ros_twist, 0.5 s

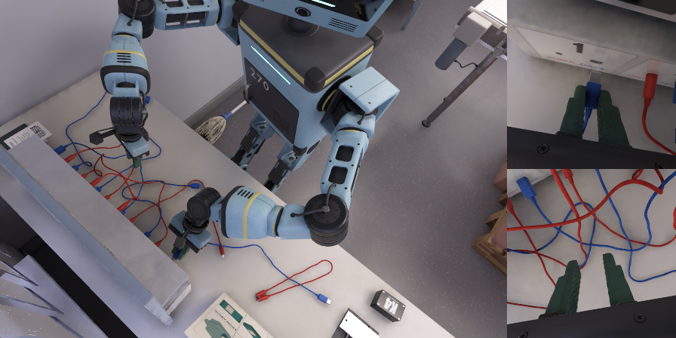R 549 -77 153, 10 1 -99, 1 -100 -1, 27. L 585 212 59, 49 10 -87, 20 -98 1, 15. Base. Camera 685 452 1008, -42 -30 -86, -76 63 15

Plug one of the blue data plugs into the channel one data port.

right_twist: {linear: {x: 0.000, y: 0.000, z: 0.000}, angular: {x: 0.00, y: 0.00, z: 0.00}}
right_gripper: {position: 0.027}
left_twist: {linear: {x: 0.020, y: 0.012, z: 0.000}, angular: {x: 0.00, y: 0.00, z: -0.02}}
left_gripper: {position: 0.000}
cmd_vel: {linear: {x: 0.000, y: 0.000}, angular: {z: 0.000}}
